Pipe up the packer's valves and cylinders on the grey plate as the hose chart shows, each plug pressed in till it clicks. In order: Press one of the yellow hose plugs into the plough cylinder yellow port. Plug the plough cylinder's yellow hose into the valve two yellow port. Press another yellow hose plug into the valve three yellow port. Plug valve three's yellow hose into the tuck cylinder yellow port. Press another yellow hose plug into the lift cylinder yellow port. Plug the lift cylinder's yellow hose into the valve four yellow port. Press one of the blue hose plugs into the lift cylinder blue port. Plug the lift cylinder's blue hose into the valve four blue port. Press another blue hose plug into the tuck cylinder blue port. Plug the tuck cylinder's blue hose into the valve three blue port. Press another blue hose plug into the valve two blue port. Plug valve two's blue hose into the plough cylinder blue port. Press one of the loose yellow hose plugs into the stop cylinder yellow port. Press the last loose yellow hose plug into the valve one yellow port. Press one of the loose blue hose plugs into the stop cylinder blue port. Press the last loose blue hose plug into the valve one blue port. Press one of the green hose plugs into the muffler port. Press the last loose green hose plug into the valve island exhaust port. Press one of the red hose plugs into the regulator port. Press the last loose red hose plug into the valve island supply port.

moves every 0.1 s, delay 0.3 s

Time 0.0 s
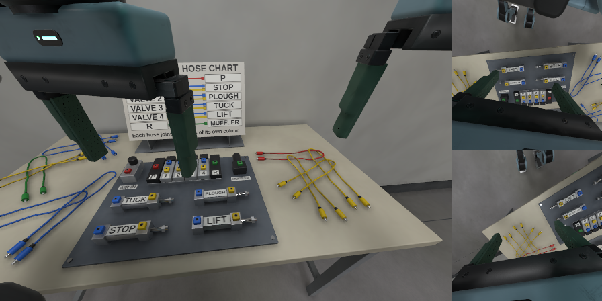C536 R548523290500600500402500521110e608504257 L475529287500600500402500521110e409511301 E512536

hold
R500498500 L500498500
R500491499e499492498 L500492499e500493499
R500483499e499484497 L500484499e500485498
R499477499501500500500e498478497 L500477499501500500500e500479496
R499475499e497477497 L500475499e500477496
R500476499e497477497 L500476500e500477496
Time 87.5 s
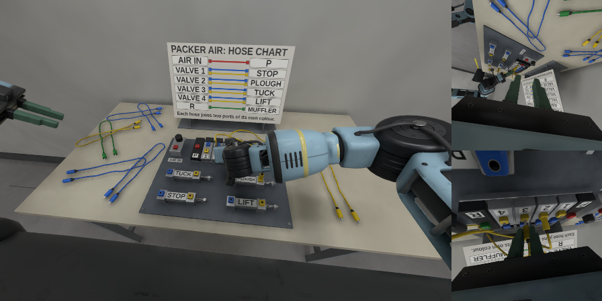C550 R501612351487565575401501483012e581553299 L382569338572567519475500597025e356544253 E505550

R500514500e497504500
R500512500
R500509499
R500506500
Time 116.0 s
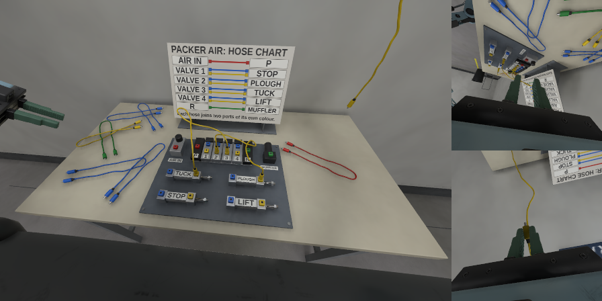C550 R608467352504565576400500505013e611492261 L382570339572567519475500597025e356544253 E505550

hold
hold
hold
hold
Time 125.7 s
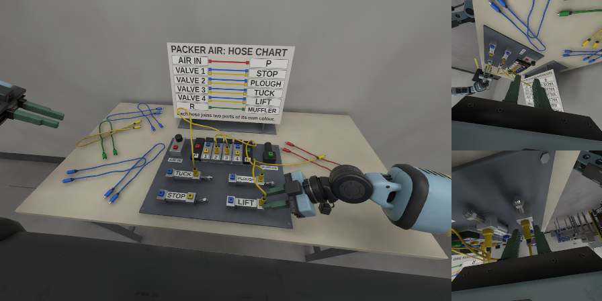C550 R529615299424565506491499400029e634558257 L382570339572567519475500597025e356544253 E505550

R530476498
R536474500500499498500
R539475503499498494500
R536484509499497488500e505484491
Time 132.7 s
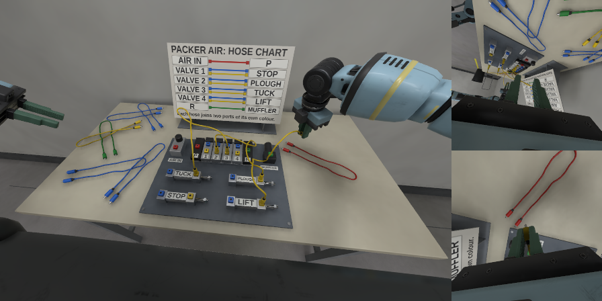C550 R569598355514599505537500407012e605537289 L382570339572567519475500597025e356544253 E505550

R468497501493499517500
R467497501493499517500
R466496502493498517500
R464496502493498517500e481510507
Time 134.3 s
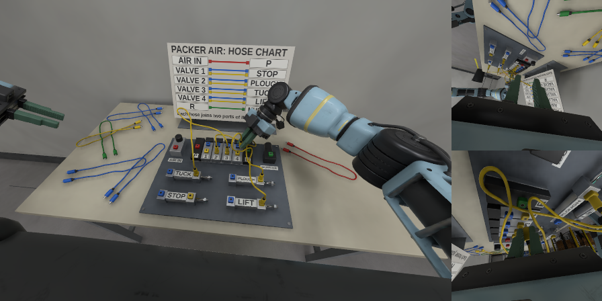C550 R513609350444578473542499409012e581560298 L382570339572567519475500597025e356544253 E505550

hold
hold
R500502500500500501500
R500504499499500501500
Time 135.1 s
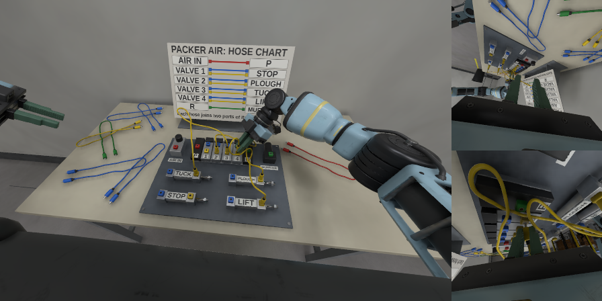C550 R511613349443578473542499409012e580562297 L382570339572567519475500597025e356544253 E505550

R500513499
R500515499
R500512499
hold
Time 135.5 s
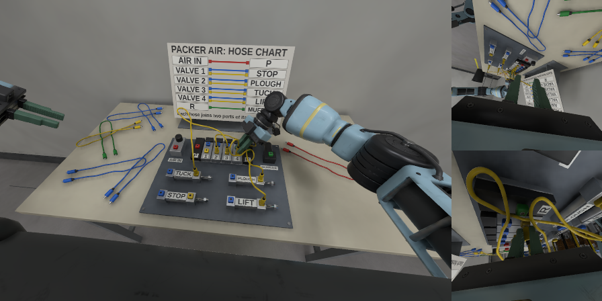C550 R511615350442577473542500409012e580563298 L382570339572567519475500597025e356544253 E505550

R500508499
R500504499
R500501499
R500500499
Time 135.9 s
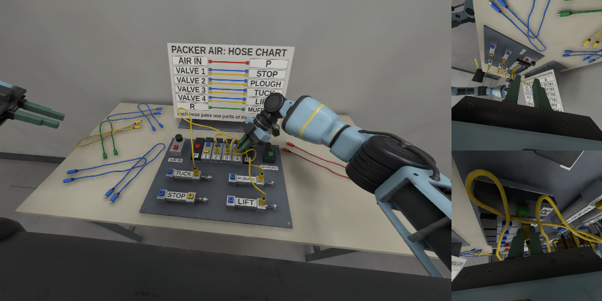C550 R511616350442577473542500409012e579563298 L382570339572567519475500597025e356544254 E505550

R500499499
hold
hold
R501506499
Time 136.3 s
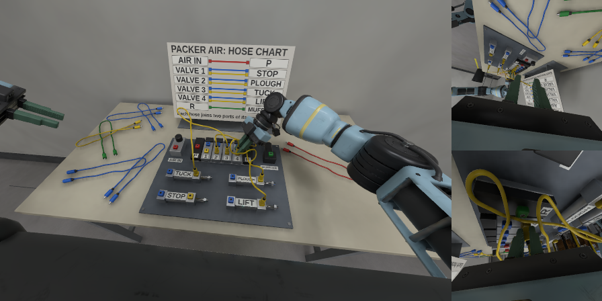C550 R511616349443577473542500409012e580563297 L382569338572567519475500597025e356544253 E505550

R501512499
R501514499
R501513499
R501508499
R501502499500500498517
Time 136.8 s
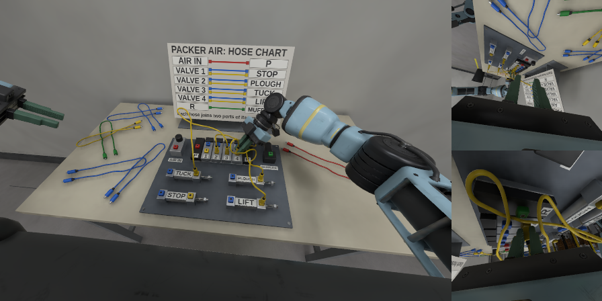C550 R511616350442577473542500409012e579564298 L382569339572567519475500597025e356544254 E505550

R501501499
hold
hold
R500498500
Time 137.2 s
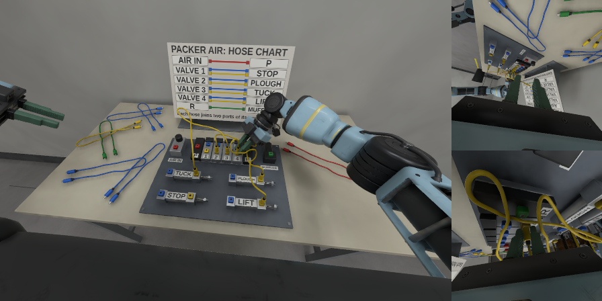C550 R511616349442577473542500409023e580564297 L382570339572567519475500597025e357544253 E505550

R505493502
R511486505
R518477508
R524470510e508480502 L500501500
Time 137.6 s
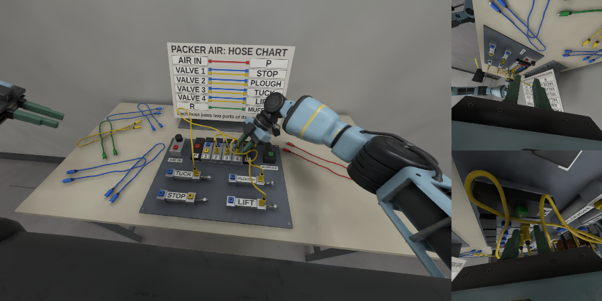C550 R511615349443578473542500409029e580563297 L382569339572567519475500597025e357544253 E505550

R530464510500501500500 L502505498498498502500
R534464508499502500500 L504510495496497505500
R539469501499505501500 L505515493494496507500
R543476494500507502496 L505518492492494509500
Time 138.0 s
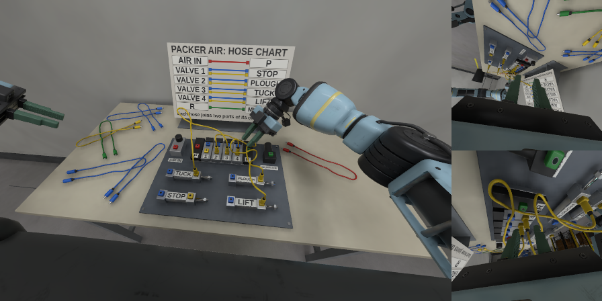C550 R520604353443578474542500409029e583558297 L382570339572567519474500597025e356544253 E505550

R546483487500509502500e550494478 L506519491490493512500
R547488483500510502500e552495471 L506518490489493513500
R547490481500511502500 L505517490488492513500
R546491481500511502500 L503517490488492513500
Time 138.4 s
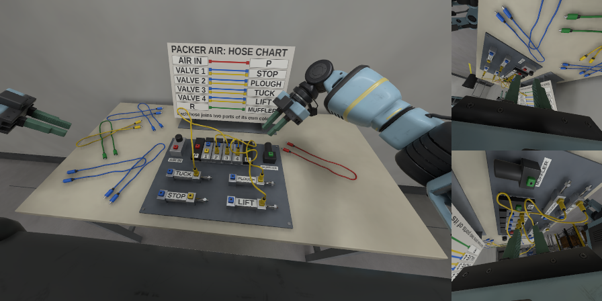C550 R538592352439577478534500406025e596552294 L384577335562577516467507594025e356543250 E505550

R546490481500512502500 L503516491489493513500
R546490482500513503500e537496461 L503515491489493513500
R547490482500513503500 L504514491489492513500
R548489481499513503500 L503514491489492513500
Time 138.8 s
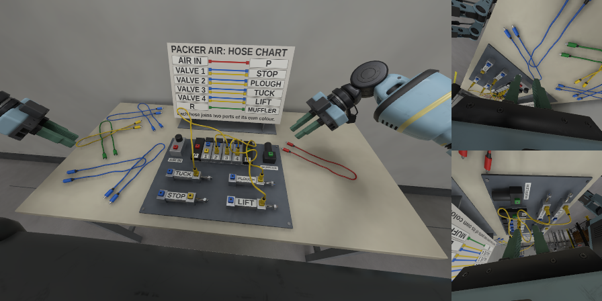C550 R559587344435575490517501401025e618551279 L386584331543590508454515587025e356544250 E505550

R547489481499513502500 L503514491488492513500
R546490482500513502500 L503514491488492513500
R547490483500513503500 L503513491489493513500e505500514
R547490482500512503500 L503512491489493513500e506498516
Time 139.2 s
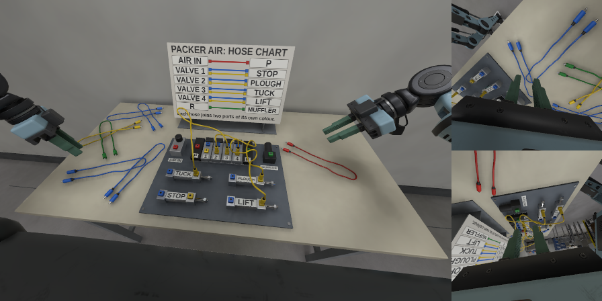C550 R580582336431572503496501400025e633550262 L387590327525597496440518578025e357544254 E505550

R548489482500512502500 L503512491489492513500e507501517
R547489482500511502500 L503513491489492513528
R548489481500510502500 L504513491488493512500
R547491481500510501500 L504513490488493512500
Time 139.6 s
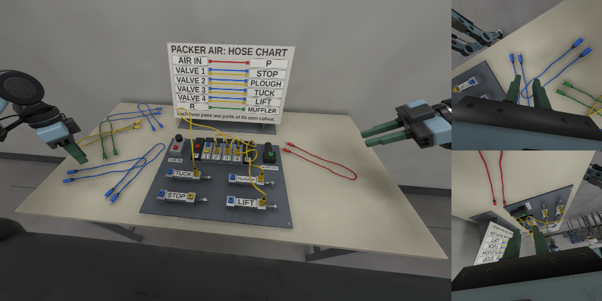C550 R600578328430569517477501403025e641548244 L389596323506598481428518567025e359544260 E505550

R542492483500508501500 L504513490489492513500
R537493486500506501500 L504513490489492514500
R530494489 L505515489488492513500
R523495491500502500500 L506516488489493512500e512505518
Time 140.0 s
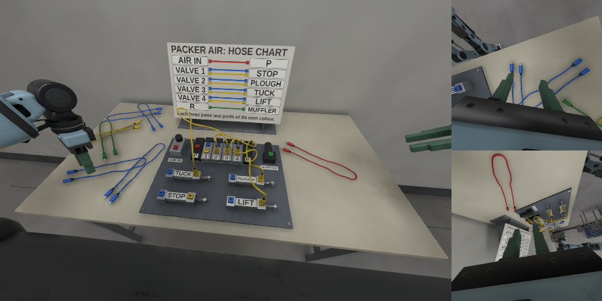C550 R621573320432568529462501408025e645545230 L391602319491593464418514555053e363547268 E505550

R516496494500501500500 L507515489490494511500e511501516
R511497495 L506514491492494510500e511499515
L504516493494496507500e509499512
R501500500 L502517496496498504500e507499509
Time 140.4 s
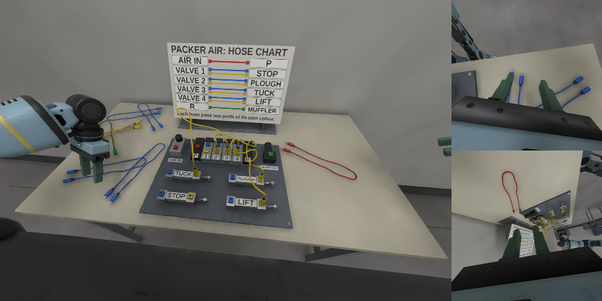C550 R633570315433567532457500410025e645544226 L393609314479582447410505543053e367549275 E505550

L501516499e505500506
L501512500500499500500e503499504
L500506500
hold
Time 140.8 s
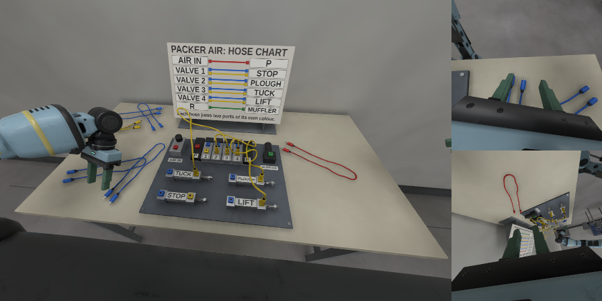C550 R635570315433567532457500409025e645544226 L395615311475575439408500538053e371549281 E505550

hold
hold
L500500500500500500472
hold
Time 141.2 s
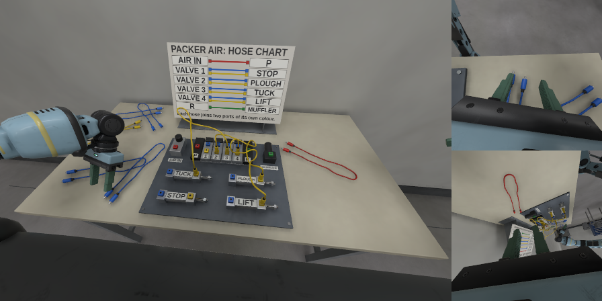C550 R635570315433567532457500409025e645544226 L395618311475575439407500538053e372549282 E505550

hold
hold
hold
hold
L500501500
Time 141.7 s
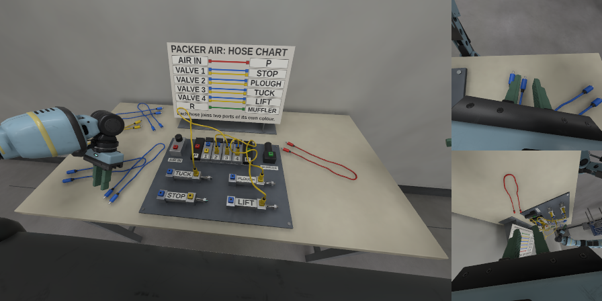C550 R635570315433567532457500410025e645544226 L395618311475575439407500538025e372549282 E505550

L500505499
L500510499
L500518499
L500523499
L500519499500501500500
L500512500
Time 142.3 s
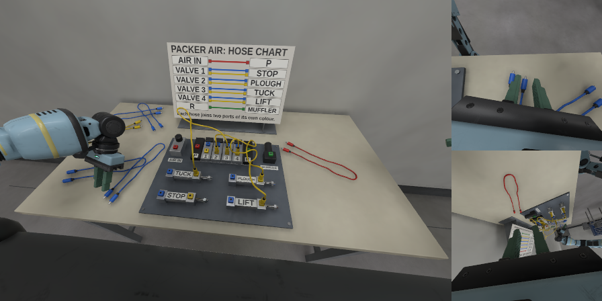C550 R635570315433567532457500410025e645544226 L395620311475575439407500538025e373550282 E505550

L500507500
L500505500
hold
hold
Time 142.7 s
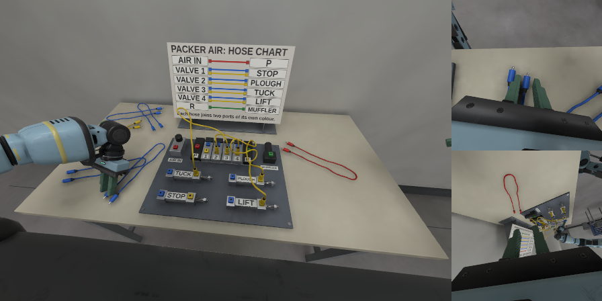C550 R635570315433567532457500410025e645544226 L395628311475575439408500538025e374553284 E505550

L500500500500500500475
hold
hold
hold
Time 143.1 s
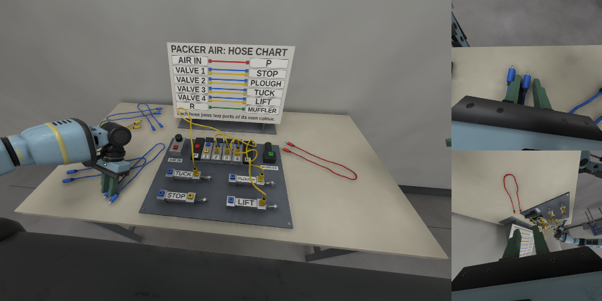C550 R635570315433567532457500410025e645544226 L395629311475575439408500538025e374554284 E505550

hold
hold
L500491501
L500480502501500500500
L499470506502500499500
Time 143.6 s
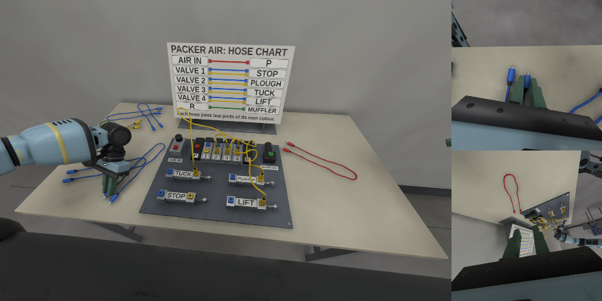C550 R635570315433567532457500410025e645544226 L395629311475575439408500538012e374554284 E505550

L497463509505500498500e493482494
L497459513510500496500
L497459515514500494500
L497462515516500493500
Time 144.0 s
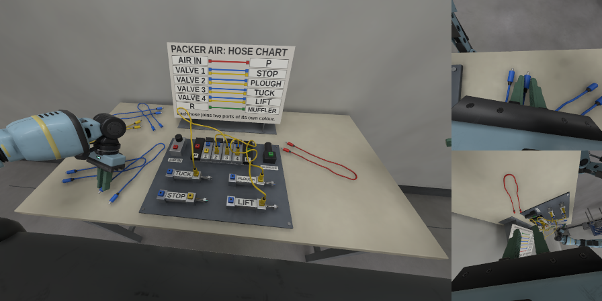C550 R635570315433567532457500409025e645544226 L394619313476577441408500538012e373551282 E505550

L498465515517499493500
L499467515517499493500
L499469514517500493500
L499470514517500493500
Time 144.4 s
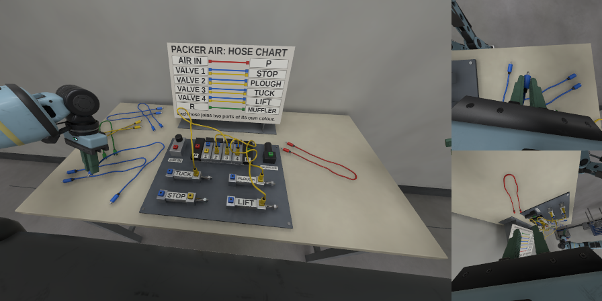C550 R635570315433567532457500410025e645544226 L393602319483590460408500538012e367543275 E505550

L499470514517500492500
L499469514517500492500
L499469513517500493500
L499468513517500493500
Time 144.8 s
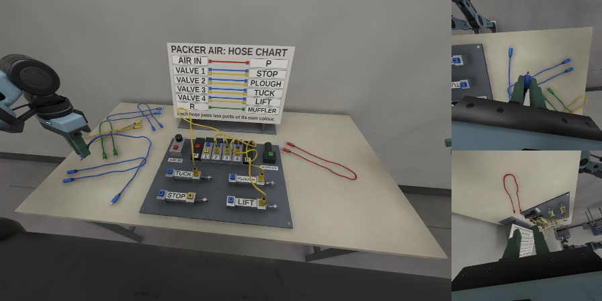C550 R635570315433567532457500409025e645544226 L393586326495599488407500538012e361539264 E505550

L499466513517500493500
L499463512517500493500
L499459512517500493500
L499454513516500493500
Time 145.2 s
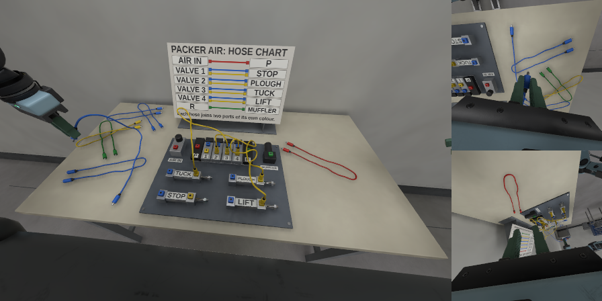C550 R635570315433567532457500410025e645544226 L392574331504599511407500538012e358538258 E505550

L499450512514500494500e501492497
L499453509508500497500e504487504
L498459507503500499500
L498466506
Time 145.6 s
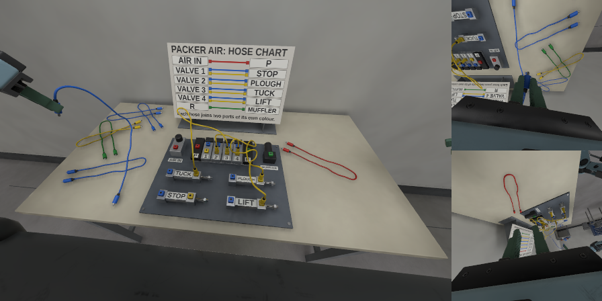C550 R635570315433567532457500410025e645544226 L392555337514593535407500538012e357537254 E505550

R500499500 L499471505
L499478504
L499482503
L499484502
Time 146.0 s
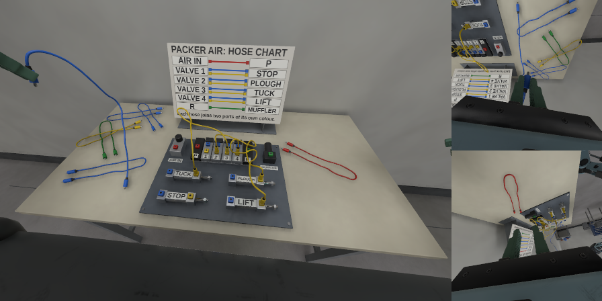C550 R635570315433567532457500410025e645544226 L391537340516590539407500538012e359532258 E505550

L500487502
L500489502
L499491502
L499495501
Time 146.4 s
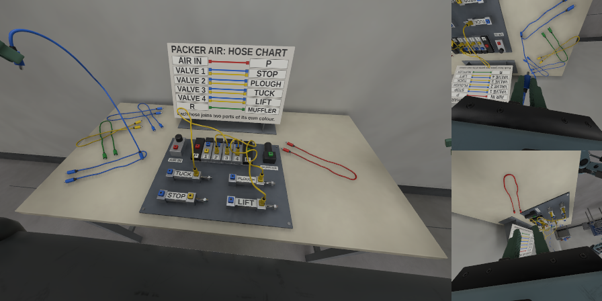C550 R635570315433567532457500409025e645544226 L390530341516591539407500538012e361528262 E505550

hold
hold
hold
hold
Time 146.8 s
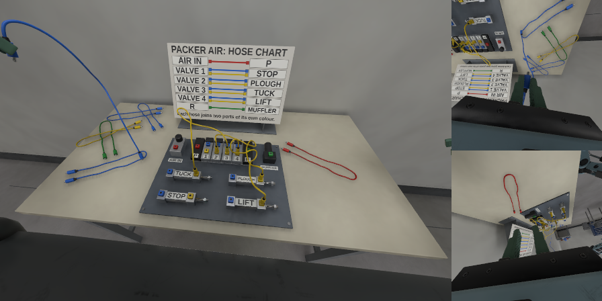C550 R635570315433567532457500410025e645544226 L390527341516591539407500538012e362526264 E505550

hold
hold
hold
hold
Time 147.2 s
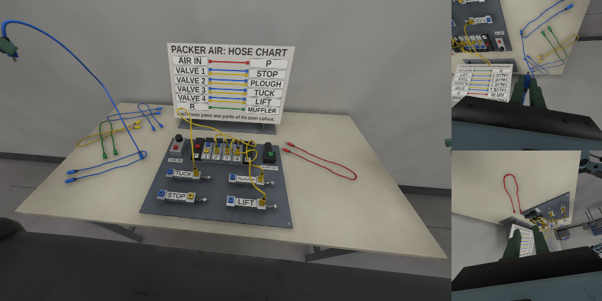C550 R635570315433567532457500410025e645544226 L390527341516591539407500538012e362526264 E505550

L508504498500502500500
L517508495501503500500
L526514492502505499500
L534518489502508498500
